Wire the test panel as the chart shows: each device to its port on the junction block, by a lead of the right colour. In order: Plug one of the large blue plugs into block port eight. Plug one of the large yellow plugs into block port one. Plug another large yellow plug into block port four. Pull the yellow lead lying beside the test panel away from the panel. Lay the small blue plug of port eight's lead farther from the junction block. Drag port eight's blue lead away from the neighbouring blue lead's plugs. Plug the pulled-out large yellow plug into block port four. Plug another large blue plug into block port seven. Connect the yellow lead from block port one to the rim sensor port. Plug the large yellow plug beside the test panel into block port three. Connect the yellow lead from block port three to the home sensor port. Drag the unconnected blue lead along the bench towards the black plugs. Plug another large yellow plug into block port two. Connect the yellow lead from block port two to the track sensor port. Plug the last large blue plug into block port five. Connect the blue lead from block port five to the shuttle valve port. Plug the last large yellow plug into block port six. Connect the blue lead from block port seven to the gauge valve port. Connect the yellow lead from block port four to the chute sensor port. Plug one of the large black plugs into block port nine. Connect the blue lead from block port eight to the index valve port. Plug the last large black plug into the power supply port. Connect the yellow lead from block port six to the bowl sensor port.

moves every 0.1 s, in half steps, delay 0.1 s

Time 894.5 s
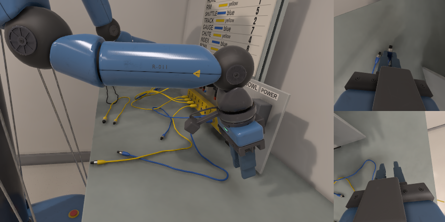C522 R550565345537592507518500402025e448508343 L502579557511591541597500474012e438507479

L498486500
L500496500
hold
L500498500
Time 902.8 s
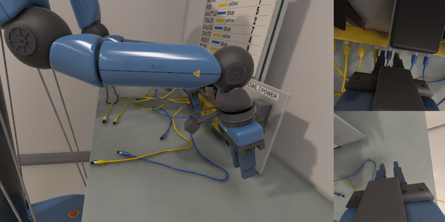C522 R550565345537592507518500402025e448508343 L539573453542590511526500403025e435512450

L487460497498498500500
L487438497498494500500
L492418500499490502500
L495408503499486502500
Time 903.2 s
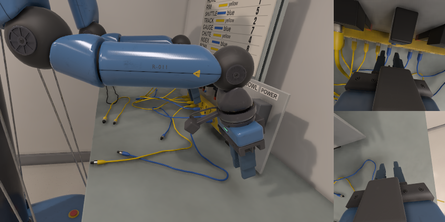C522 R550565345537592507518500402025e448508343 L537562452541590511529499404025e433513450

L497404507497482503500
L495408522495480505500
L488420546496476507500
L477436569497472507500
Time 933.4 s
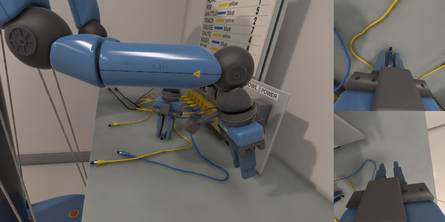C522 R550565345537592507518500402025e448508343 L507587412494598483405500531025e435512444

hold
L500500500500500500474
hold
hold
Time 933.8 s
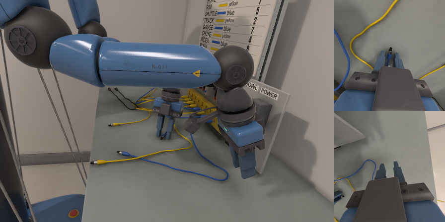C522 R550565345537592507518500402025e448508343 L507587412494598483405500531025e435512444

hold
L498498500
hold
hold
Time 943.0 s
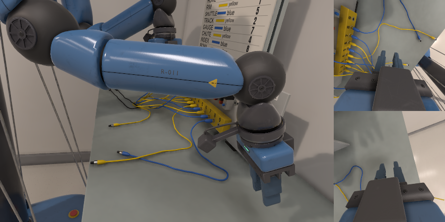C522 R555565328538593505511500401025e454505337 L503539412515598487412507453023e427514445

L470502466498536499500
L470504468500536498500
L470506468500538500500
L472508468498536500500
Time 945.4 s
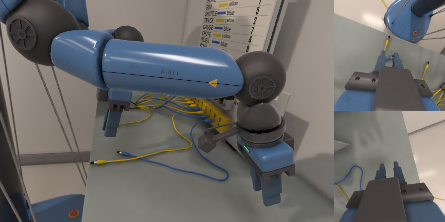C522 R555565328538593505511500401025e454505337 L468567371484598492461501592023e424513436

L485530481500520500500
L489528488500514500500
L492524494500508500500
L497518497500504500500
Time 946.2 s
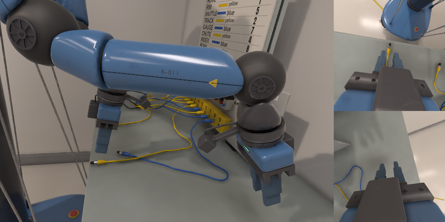C522 R555565328538593505511500401025e454505337 L465576368483599496475500597023e425512432

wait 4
R500498498
hold
hold
hold
R500494500 L498510500
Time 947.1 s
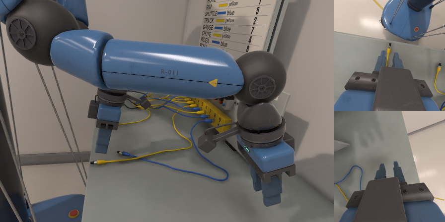C522 R555565327538593505511500401025e454505337 L465576367483599496475500597023e425512432

R500484500 L496522499
R500466500 L495540497500498500500
R500452500 L497550497
R500460500 L500540500
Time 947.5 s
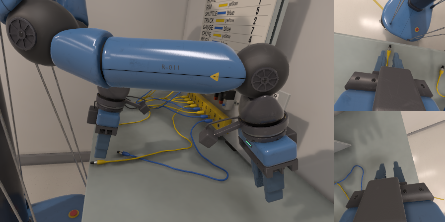C522 R555561327538593505511500401025e454505337 L465581367483598496475500597023e425512432

R500476500 L500522500
R500488500 L500508500
hold
hold
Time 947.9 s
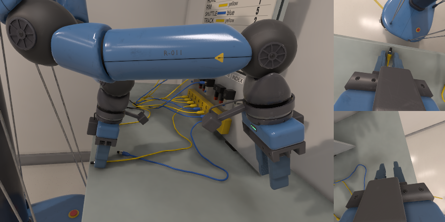C522 R555555327538593505511500401025e454505337 L465587367483598495474500597023e426512431

L500500500500500500477
hold
hold
hold
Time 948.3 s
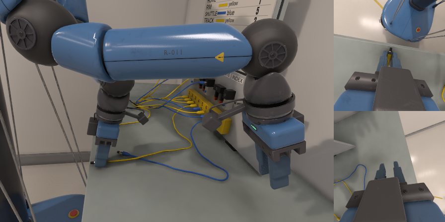C522 R555555327538593505511500401025e454505337 L465587367483598495474500597011e426512431

hold
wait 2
L498496500
L500490500
L500474502500498500500
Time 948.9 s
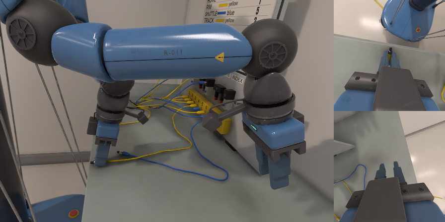C522 R555555327538593505511500401025e454505337 L465586367483598495474500597010e426512431

L503460503500494500500
L508454508500486500500
L515454513500476502500
L522458513500468502500
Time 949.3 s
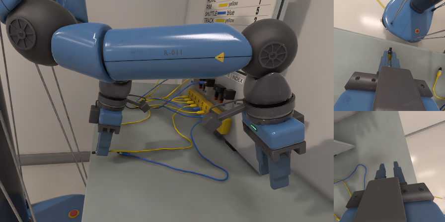C522 R555555327538593505511500401025e454505337 L466578368484599494467501594010e425513433

L524462517500464500500
L527464518500462500500
L527464520500462500500
L530464524500464500500
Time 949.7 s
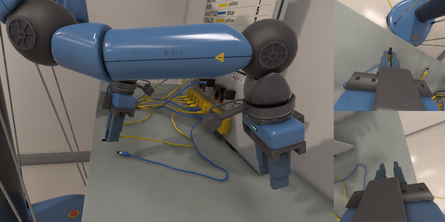C522 R555555327538593505511500401025e454505337 L472569372486598489442501581010e424513436

L535468525500464500500
L535470527500462500500
L535470527500462500500
L535470529500462500500
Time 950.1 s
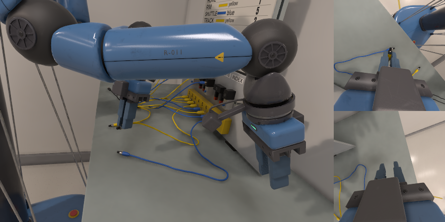C522 R555555327538593505511500401025e454505337 L480561379490598485419501559010e425514439

L537470528500462500500
L537472528500464500500
L539472528500464500500
L539470528502462500500
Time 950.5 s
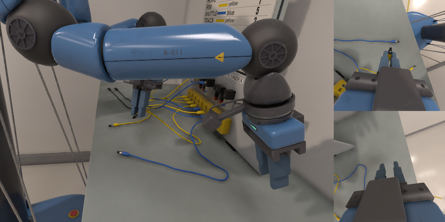C522 R555555327538593505511500401025e454505337 L487556384494598482407501537010e426513440

L538470530502462500500
L538472530500462500500
L539472528500462500500
L539472528500464500500
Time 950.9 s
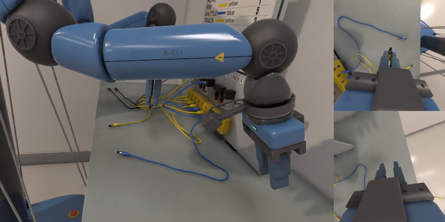C522 R555555327538593505511500401025e454505337 L496549391499598481400500508010e429513440

L537472528500464500500
L537474528500462498500
L537474528501462498500
L537476526500462500500
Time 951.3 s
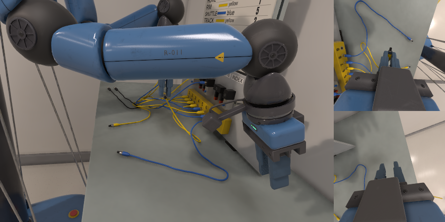C522 R555555327538593505511500401025e454505337 L504544397505598482402501480010e432512440

L535478527500462500500
L535480527500464500500
L535482525500464500500
L535484527500462500500
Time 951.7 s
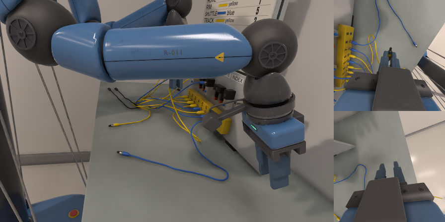C522 R555555327538593505511500401025e454505337 L512539403510598484412501453010e437511441

L535486529500462500500
L532490534502462500500
L532494534502464500500
L533494535500464500500
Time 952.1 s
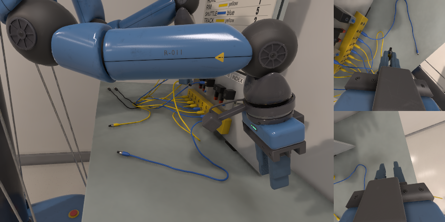C522 R555555327538593505511500401025e454505337 L519536410514598487429501429010e441509441

L531496536500462500500
L529498536500462498500
L529498534500462498500
L529500536500462500500
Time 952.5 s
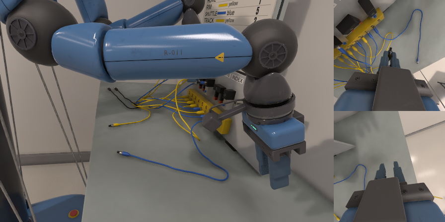C522 R555555327538593505511500401025e454505337 L526536418517598491452501412010e444508442

L527502537500462500500
L527504535500462500500
L524504531500464500500
L518510527500464500500
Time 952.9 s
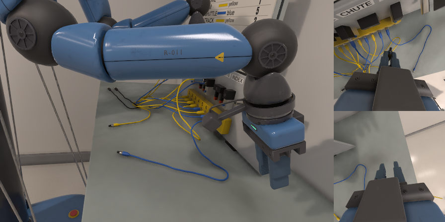C522 R555555327538593505511500401025e454505337 L532536426519598496480500402010e448507443

L514516524500462500500
L510518518500462500500
L509520514500464500500
L511520512500468500500
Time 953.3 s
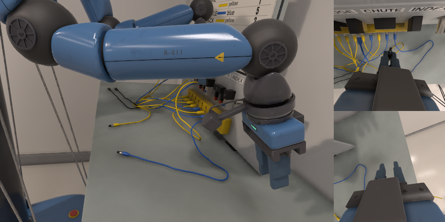C522 R555555327538593505511500401025e454505337 L535540431519598502508500400010e449506444

L515520511500472500500
L521516512500482500500
L525512511500492500500
L525506509
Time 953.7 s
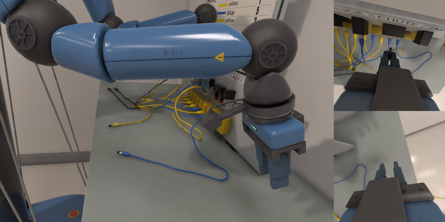C522 R555555327538593505511500401025e454505337 L539544433518598505525500403010e452505444

L522502507
L519500504
L517498502
L513498503
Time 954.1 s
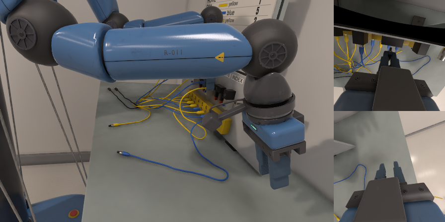C522 R555555327538593505511500401025e454505337 L544545435518598505526500403010e456503444

L511498504
L509498502
L509500502
hold
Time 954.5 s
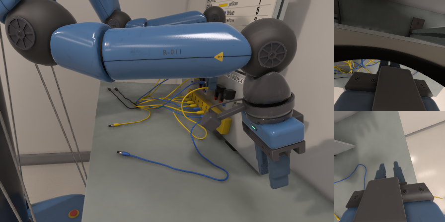C522 R555555327538592505511500401025e454505337 L546545435517598505526500403010e458501444

hold
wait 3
R504502501
hold
R502500500
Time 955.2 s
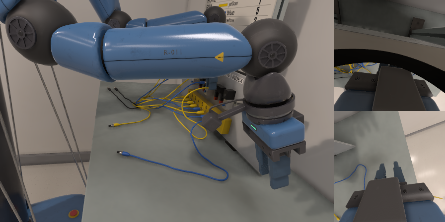C522 R555555327538592505511500401025e454505337 L546545435517598505526500403010e458501444

hold
hold
L509500502
L513500503
L519500504
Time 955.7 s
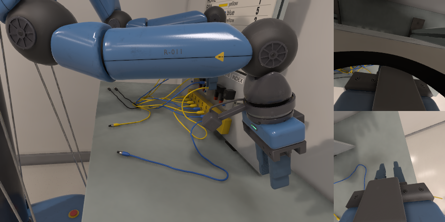C522 R555555327538592505511500401025e454505337 L546545435517598505526500403010e458501444

L524500505
L519500504
L511500502
L502500500
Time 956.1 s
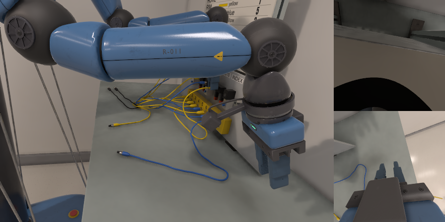C522 R555555327538592505511500401025e454505337 L548545436517599505526500403010e460500444

L498500499
L496500499
hold
hold
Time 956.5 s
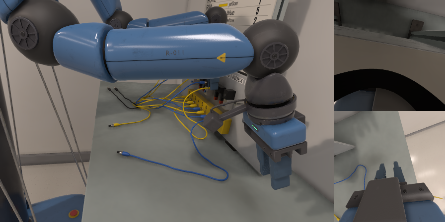C522 R556555327538593505511500401025e454505337 L548545436518598505526500403010e459501444

L496500499500498500513
hold
hold
L498498499
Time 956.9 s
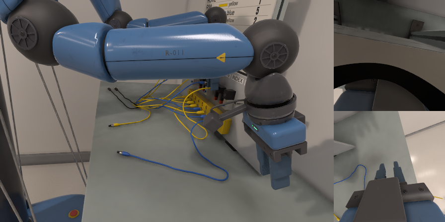C522 R555555327538593505511500401025e454505337 L547545435518598505527500404023e459501444

R498500500
R497500503500498500500 L500496500
R491502504500494500500 L496490501
R474506510499486502500 L488474503
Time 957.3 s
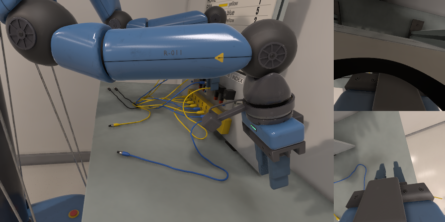C522 R554555328537593505514500401025e453505337 L547544435518598505527500404023e458501444

R457508516499478502500 L475464508500496500503
R441512522499470502500 L458468524500486498500
R434512524499466504500 L443478546500478498504
R432512524499464504500 L432490563500472498500
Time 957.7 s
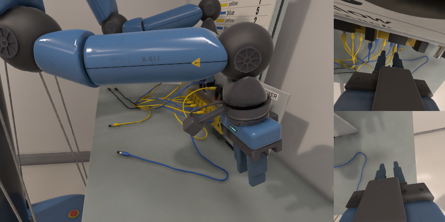C522 R544557331534593511531499405025e447508338 L540538439519598506533499406023e455503445

R434514524499464504500 L428500572501466498500
R434516526497464505500 L425504577501464498500
R434516524497466505500 L424504577501464498500
R434514524497466505500 L425504575501466498500
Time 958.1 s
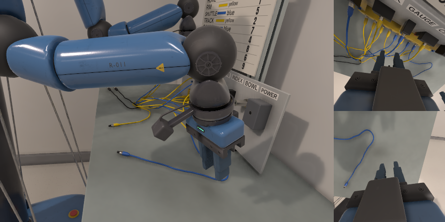C522 R530560336527595517556499417025e436512340 L524537455519598511556499417027e441510450

R433514522497464505500 L423502573503466497500
R431514522497464505500 L423502575503464497500
R431514522497464505500 L423504575503464497500
R434514524497464505500 L421504574504466499500
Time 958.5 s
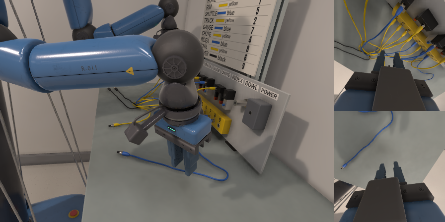C522 R513564342518596522578499438025e424515342 L505538473517597518578498437027e422515453

R434514524497464503500 L421504574506466499500
R433514522497466503500 L420504572506464501500
R433516522497466503500 L418502572504464501500
R433516522497464503500 L418502572504466501500
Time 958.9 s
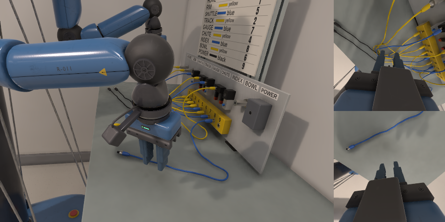C522 R498567347510597523592500461025e413516344 L487539488512596525592499460027e410516452

R435514519497464503500 L418504570507466503500
R441512518496468501500 L418504570507464503500
R450510516496474501500 L418504570505464503500
R467506510498484500500 L415506569505466503500
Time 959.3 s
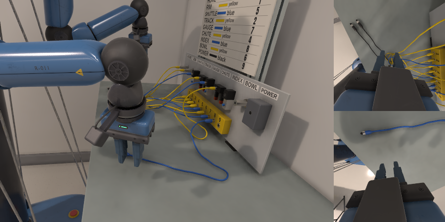C522 R486570350504598521598500482025e405516345 L470539502505595530598501482027e404516449

R485504506498492500500 L415508569505466505500
L419512568505464505500
R500500500 L425516567505464503500
L435526564505464503500
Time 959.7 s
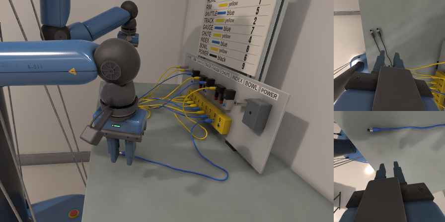C522 R483571351503598520599500488025e401515345 L452542516494595532600503509027e402515445

L447538562505466503500
L457548553507468503500
L467556545507470503500
L476566530508472500500
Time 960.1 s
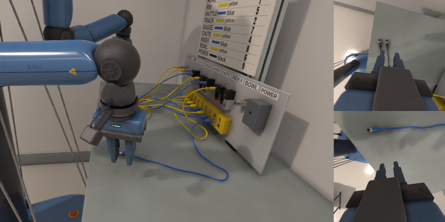C522 R483570351503598520599500488025e401515345 L441550528485593532594504534027e405516446

L484574518510476500500
L490576509508480500500
L493572506506484501500
L497558503506490499500
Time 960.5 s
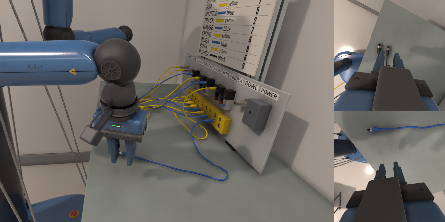C522 R483571351503598520599500488025e401515345 L437568532478591534586501551027e405516445

L500542500504494499500
L500526498
L500512500
L500506500
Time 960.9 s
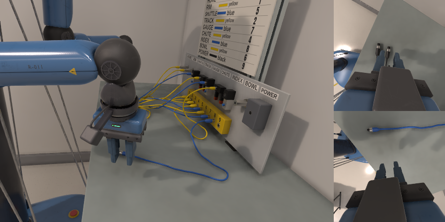C522 R483571351503598520599500488025e401515345 L437574532477591535584500554027e405516445

hold
L500500500
L500500500500498500500
hold
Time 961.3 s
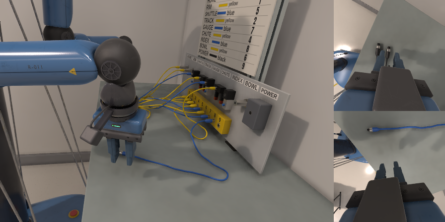C522 R483571351503598520599500488025e401515345 L437575532477591535584500554027e405516445

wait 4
R498498500
hold
hold
hold
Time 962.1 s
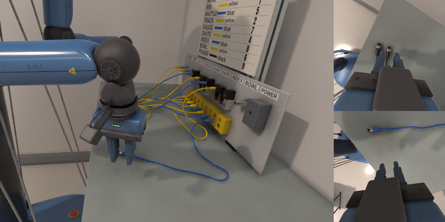C522 R483570351503598520599500488025e401515345 L437575532477591535584500554027e405516446

L498510500
L498522500
L498540499
L498550500
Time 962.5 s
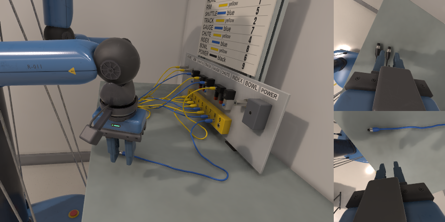C522 R483570351503598520599500488025e401515345 L436579532477591535584500554027e405516446

L498540500
L498522500
hold
R500500498 L500502500
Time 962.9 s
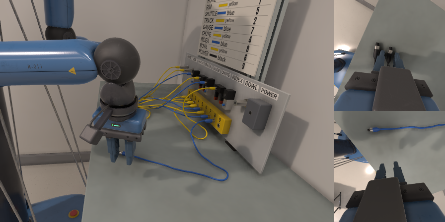C522 R483570351503598520599500488025e401515345 L436586532477591535584501554027e406516447

L500500500502500500473
hold
L500498500500500500500
hold
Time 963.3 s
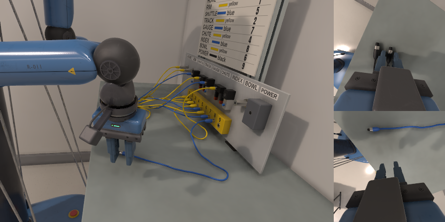C522 R483570351503598520599500488025e401515345 L436586532477590536584500554015e406516446

L500500500
hold
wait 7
L500496500
L500488500
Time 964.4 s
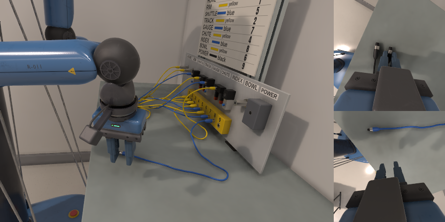C522 R483570351503598520599500488025e401515345 L436586532477591536584500554012e406516446

L502472500500502500500
L506452501500504500500
L515432503500512500500
L524418505500520500500
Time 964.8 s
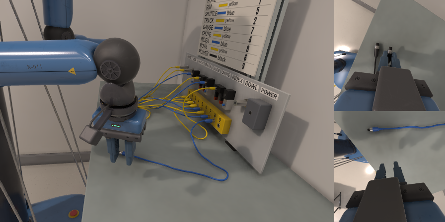C522 R483570351503598520599500488025e401515345 L437578532478591536585500552012e405516446

L533410502500526500500
L540410497500530500500
L553424480500530500500
L563440461500530500500
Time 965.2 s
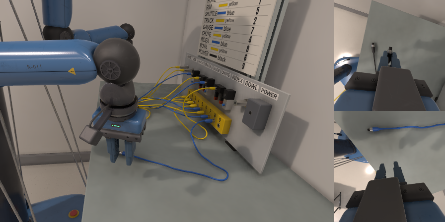C522 R483570351503598520599500488025e401515345 L445559532486590540594499533012e404515445

L570450447500532502500
L574456440498532500500
L573460434498532500500
L570464428500532500500
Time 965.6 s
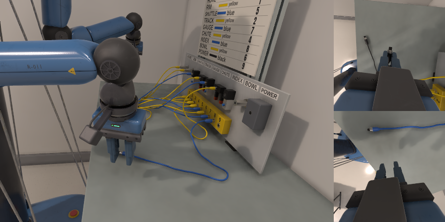C522 R483570351503598520599500488025e401515345 L461548520496590543599500510012e403515447

L560474420500532498500
L547482411498532499500
L537488403498532500500
L534492400500530500500
